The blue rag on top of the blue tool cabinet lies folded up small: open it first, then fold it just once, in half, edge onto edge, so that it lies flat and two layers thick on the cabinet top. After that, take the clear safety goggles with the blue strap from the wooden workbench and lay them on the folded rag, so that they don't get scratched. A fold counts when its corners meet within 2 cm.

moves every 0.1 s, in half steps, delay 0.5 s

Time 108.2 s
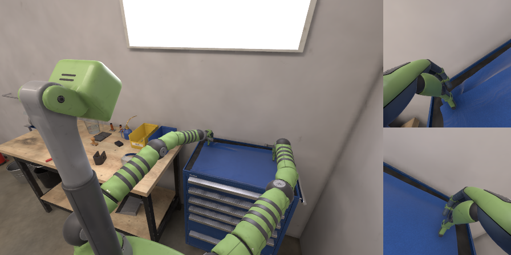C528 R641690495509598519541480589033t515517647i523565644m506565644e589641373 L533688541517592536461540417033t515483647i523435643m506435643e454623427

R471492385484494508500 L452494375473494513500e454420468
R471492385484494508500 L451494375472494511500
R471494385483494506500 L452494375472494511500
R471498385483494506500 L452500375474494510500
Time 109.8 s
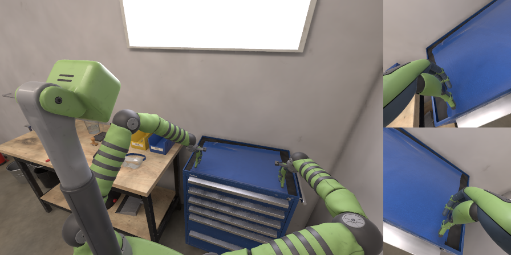C528 R626689434497600493533507594033t515517647i523565644m506565644e607619320 L507689475498600494467493406032t515483647i523435643m506435643e435578406

hold
L498498501
hold
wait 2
R498506501 L502508499
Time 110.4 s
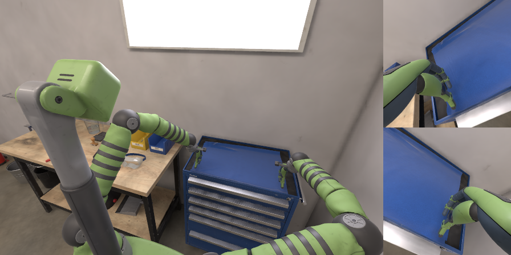C528 R626689434497600493533508594033t515517647i523565644m506565644e607619320 L507689475497600493467492406032t515483647i523435643m506435643e435578406

R497516503 L504518500
R497528503 L507530502
R496532501 L506534500
R497532499 L502532499
R497526499 L499526498
R497516499 L497518499
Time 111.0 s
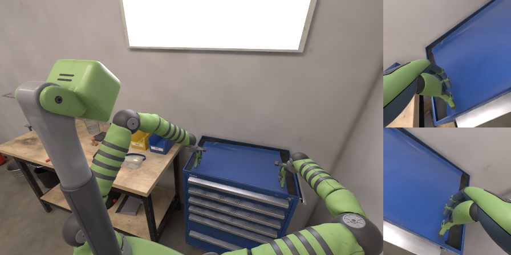C528 R626690434497600493533508594033t515517647i523565644m506565644e607619320 L507690475497600493467492406032t515483647i523435643m506435643e436579406

Rt500503500i500497500m500498500 Lt500498500i500502500m500502500
R497502497t500506500i500497499m500498499 L497502497t500494501
R496502495t501517500i499491497m500495498 Lt501483501i499509498m500505499
R497502493t501528500i498485495m500491497 L496502495t501472499i498515495m500508497
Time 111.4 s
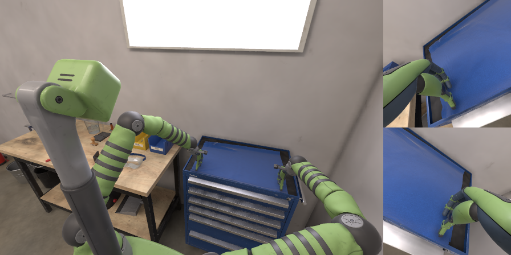C528 R626696435497600493533508594033t515517647i523565644m506565644e607621321 L509696475497600493467492406032t515483647i523435643m506435643e439581407

Rt502531498i498483494m500490497 L495502493t502470498i498516494m499509497
R497502493t502526497i499486496m500490498 Lt502474496i499513495m499509497
R497504493t502519496i499489497m500492499 L496504495t502480496i499512497m500509499
R497504493t501517497i499489498 L495504493t502482496i499511497m500507499
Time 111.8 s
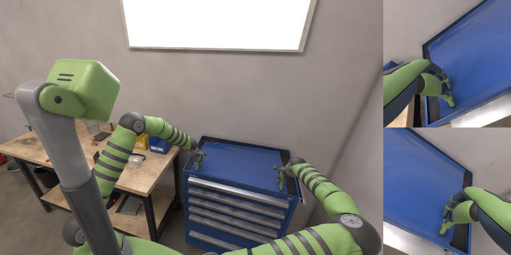C528 R626697435497600493532508594024t515522647i523560642m506562643e608621321 L509696475497600493467493406025t515478647i523439643m506437643e440582407

R496504491i498489497m500493499 Lt502479496i498513496m500508498
Rt502515498i498490498m500493499 L493502492t502480497i498513496m500509498
R496504489t502517498i498489497m500493499 L495502491t502478497i498514496m500509498
Rt503525495i497486494m499491497 L495502491t502474496i497515495m500510498
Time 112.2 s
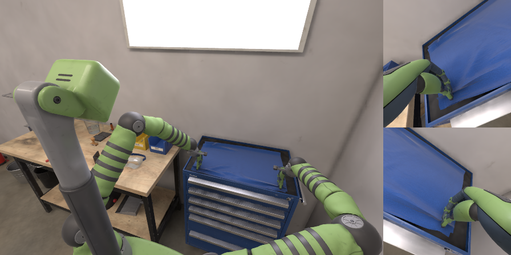C528 R626696434497600493532508594000t515538646i522550640m506552641e607621320 L508696475497600493467493406000t515462646i522448640m506446641e440581407

R496504491t503527495i497485494m499491497 L495502491t503473495i497515494m499510497
Lt503472494
Rm500491497
R500504494i498485493 Lt503470495i497514494m500509496
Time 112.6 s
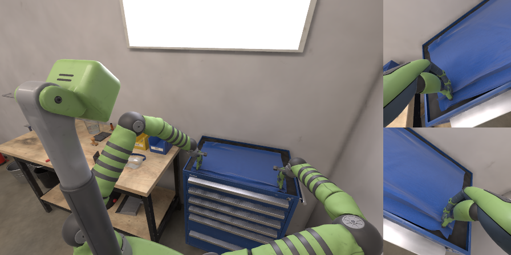C528 R625696434497600493532507594000t514537646i522548642m506550642e607621320 L508696474498600493467493406000t515463646i523451642m506448642e440581406

R500502494e504510499 L496500500i497515494m500510496
R501490497t503529494m500491496e502506499 L496488501
R501474504504500499500 L498474507504500499500t503469494
R506456515507500497500i495487494m500490496 L505456518507500497500
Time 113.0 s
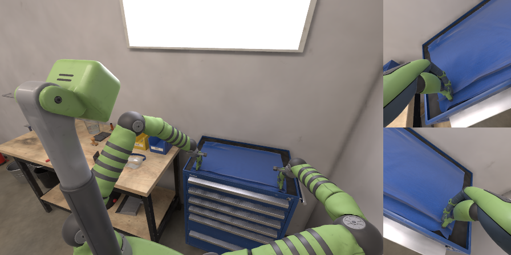C528 R625696433497600493532507594000t514536646i522547642m505548642e607620319 L508696473498600493467493406000t514465646i522453642m506450643e440580406

R508440527511500496500t503530494 L508442527511500496500i497514493
R509442529511500496500i495487494m500489496 L508442531511500496500
R506452528509500496500i496486494 L506452528509500496500
R503468518 L503470518
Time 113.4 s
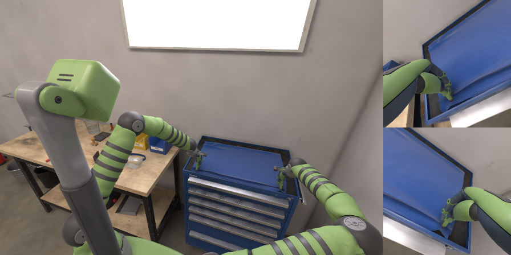C528 R626696433497600493532507594000t514537646i524544641m506548643e607621319 L508695474497600493467493406000t514465646i522454642m506451643e439580406

Ri496486493m499489495
hold
Rt504531494i496486493
Ri498485492
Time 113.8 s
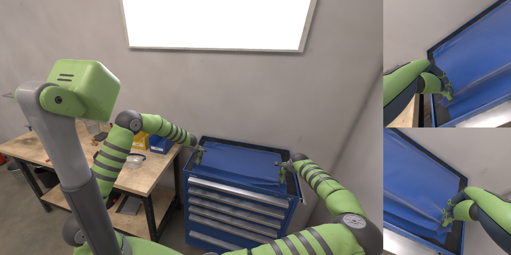C528 R627687438499600499533501595000t513537646i523544642m507548643e606618320 L510687478500600499467499406000t514465646i523454642m506451643e438578404

hold
Ri496486493m499488495
Ri494489494
Rt504532494
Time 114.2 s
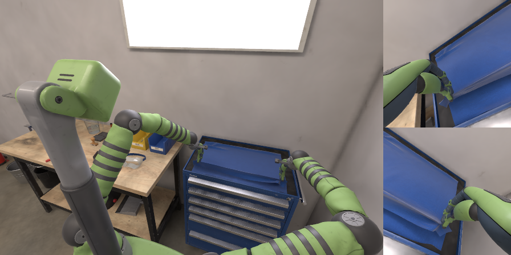C528 R628685439500600500533500595000t512537645i521544642m506548644e606618320 L510685480500600500467500406000t514465646i523454642m506451643e438578404

Rt505531494i496488494
Ri497487493m500487494
hold
hold
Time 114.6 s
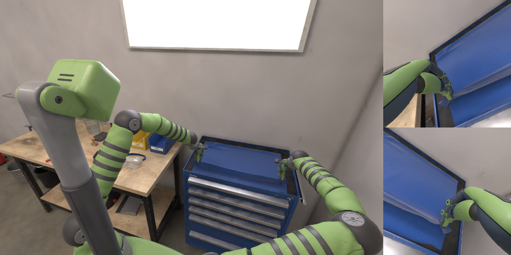C528 R628685439500600500533500595000t512537645i523541642m505548644e606618320 L510685480500600500467500406000t514465646i523454642m506451643e438578404

hold
hold
hold
hold
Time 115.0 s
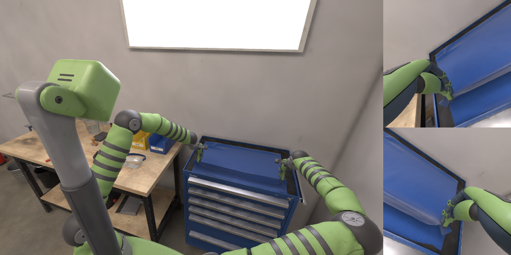C528 R628685439500600500533500595000t511537645i521542642m505548644e606618320 L510685480500600500467500406000t514465646i523454642m506451643e438578404

hold
hold
hold
hold
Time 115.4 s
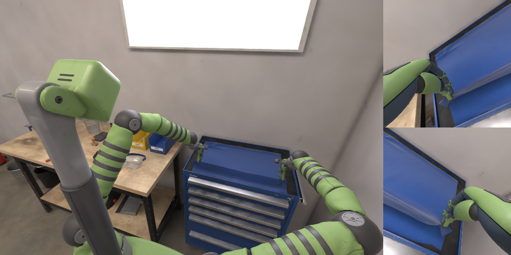C528 R628685439500600500533500595000t511537645i521542642m505548644e606618320 L510685480500600500467500406000t514465646i523454642m506451643e438578404

hold
R502484506506502498500e503506501 L500484506506500498500
R506468517511502496500 L505468518511500496500
R512444532519504493500 L510444532521502492500
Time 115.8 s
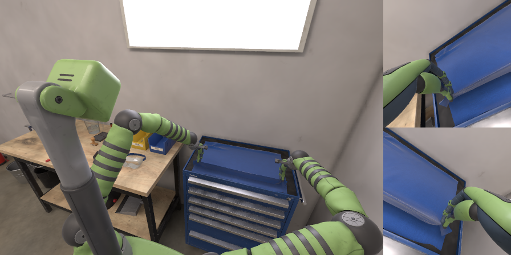C528 R628685439500600500533500595000t511537645i521542642m505548644e606618320 L510685480500600500467500406000t514465646i523454642m506451643e438578404

R520424546525504488500 L517424545526504490500
R524406557533504485500e493486509 L520406559534504487500e514486469
R526396563537504486500e493488511 L522396564537506486500e521488464
R527392565537506486500e494490513 L523392566537506486500e530490461
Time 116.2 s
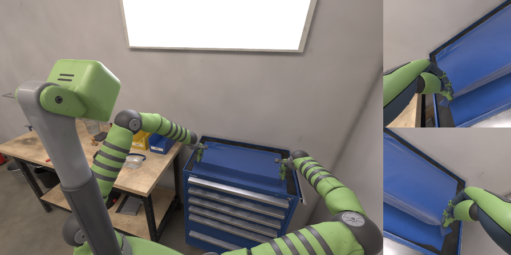C528 R628684440500600502533498594000t511537645i521542642m505548644e606618320 L511684481501600502467502406000t514465646i523454642m506451643e438577403

R526392563537506486500 L523392566537506486500e539494457
R524392564537506484500 L522392564537504486500e548498456
R522394562537504484500 L520394563536504487500e548504463
R520394559535504485500 L518398559534504487500e517504489
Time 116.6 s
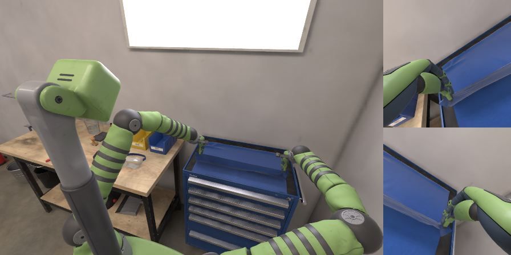C528 R632671450507598518534481592000t511537645i521542642m505549644e605615321 L514671490507598518465519408000t514465646i523454642m506450643e440575398

R518398558533506485500 L516400558534506487500
R518398558533506485500 L514398559533506485500
R516394560533506485500 L515392563535506485500
R519392561533506485500 L518390564534506483500
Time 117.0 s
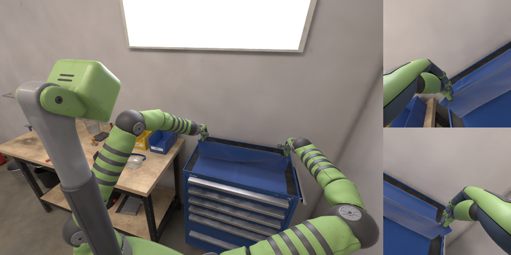C528 R637654461515592537535460585000t511537645i521542642m505549644e604613324 L519653502516592537465540415000t514465646i523454642m506450643e446574391

R518390564533506485500 L519388566534504483500
R519392566534506483500e494528562 L517388566534504483500e481524550
R519390566534506483500e492536569 L517388568534504483500e489530549
R521392567534506483500 L518390570534506483500e496538553
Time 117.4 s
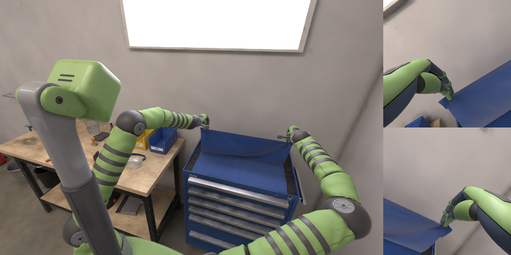C528 R641637472523582552533443575000t511537645i521542642m505549644e602612329 L523637512523582552466557425000t513465646i523454642m506450643e442574395

R522392569532506483500 L519394572532506483500
R521396571530506484500 L517394573532506483500
R521396571530504484500 L518394575532504483500
R520400569530504484500 L516398571530504484500
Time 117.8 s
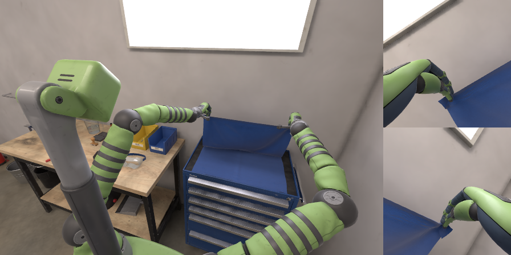C528 R645619483532569565530428562000t511537645i521542642m505549644e601614338 L527619524531569565470572438000t513465646i523454642m506450643e439577402

R520408565528504485500 L516406569528504485500
R514424554523504487500 L511422556523504487500
R508446538516504492500 L504446539517502489500
R503464520511504494500 L500466523
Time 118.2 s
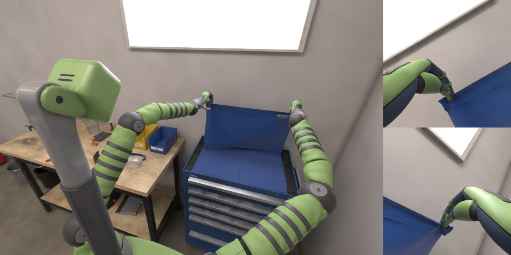C528 R649601495539555574525416548000t511537645i521542642m505549644e596618352 L531601536539555574474584452000t513465646i523454642m506450643e439584410

R501484513 L498478511507500495500
R499492509e452492544 L499482509505502496500
R500486504505502496500e453490539 L498486507506502498500
R499476496e464490529 L496490506
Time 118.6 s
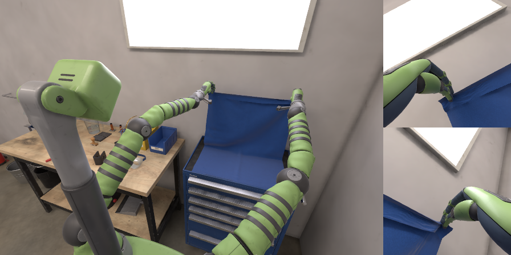C528 R652588506543542580520409537000t511537645i521542642m505549644e585618369 L535588546544542580479591464000t513465646i523454642m506450644e443596419

hold
hold
hold
hold
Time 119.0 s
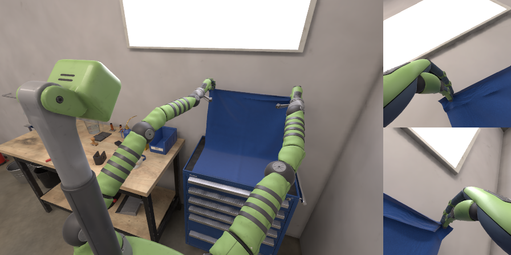C528 R653587508544539581519408534000t511537645i521542642m505549644e578617376 L536585548545538581481592467000t513465646i523454642m506450644e445600421

hold
hold
hold
hold
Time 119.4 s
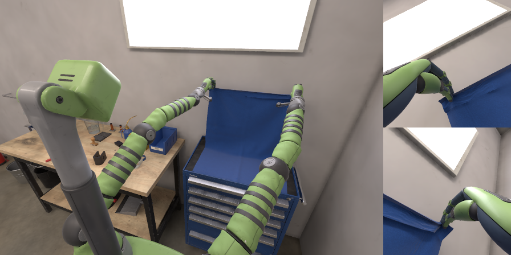C528 R654584508545537581518407533000t511537645i521542642m505549644e576616377 L536584548545537581481593468000t513465646i523454642m506450644e446601421

hold
hold
hold
hold
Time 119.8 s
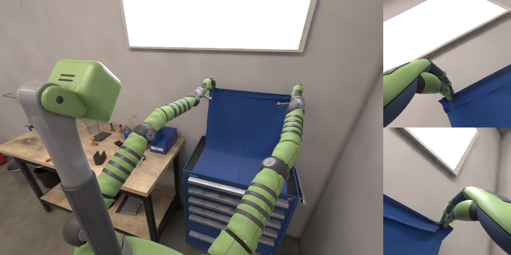C528 R654584508545537581518407533000t511537645i521542642m505549644e576616378 L536584549545537581481593468000t513465646i523454642m506450644e446601421

hold
hold
hold
hold
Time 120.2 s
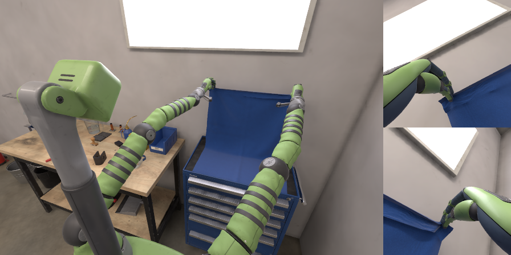C528 R654584508545537581518407533000t511537645i521542642m505549644e576616378 L536584549545537581481593468000t513465646i523454642m506450644e446601421

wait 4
R496516501 L497512503
R498530507 L498528507
R500540511e499534515 L500538511
R501538508 L500538511
R501534504 L500532506
R501530502500500500500 L500532506
R499530503 L498534507499498498500e529524498
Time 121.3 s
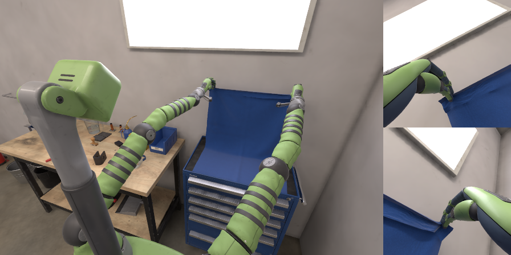C528 R654585508545537581518407533000t511537645i521542642m505549644e575617378 L536585549545537581481593468000t513465646i523454642m506450644e446602422

R497528503 L499532509e543524488
R497528503 L500528506e549524483
R499534503 L501524504e542524486
R499540503498500501500 L499532503498498501500e531524492
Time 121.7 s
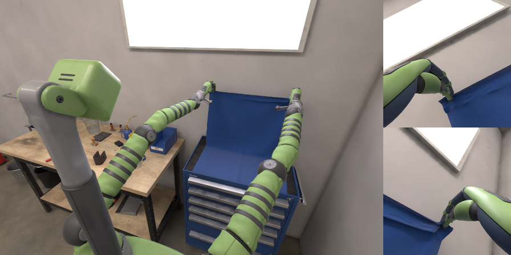C528 R655591510545538581518407533000t511537645i521542642m505549644e576622380 L537591551545537581481593468000t513465646i523454642m506450644e446605424

R499548503e520542497 L497542503e521524499
R498548501e521544494 L498550505496498501500e514522503
R497550499498500501500e528550494 L498552505
R497564497494500502500 L498566501495498504500
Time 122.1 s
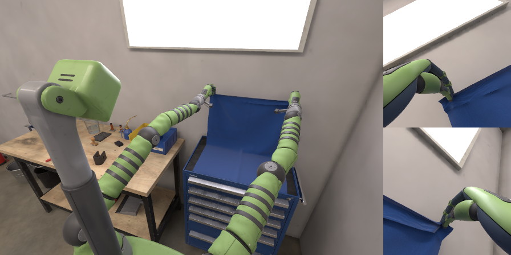C528 R655596512545538581518407533000t511537645i521542642m505549644e576625381 L537597553545537581482593467000t513465646i523454642m506450644e452608421

R495582493491500505500 L496584495491498505500
R493594481486500508500 L491598482484498508500
R488594464478500510500 L485598467478498510500
R481584450473498514500 L477588451473500514500
